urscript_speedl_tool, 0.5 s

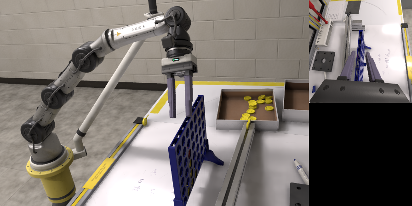R 15 359 638, -9 78 -62, -91 18 37, 30. Camera 626, -6 45 89, 99 14 0

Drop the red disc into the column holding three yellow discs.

speedl(in_tool([0.033, 0.106, -0.093, 0.22, -0.34, 0.12]), a=5)
rq_move(31)
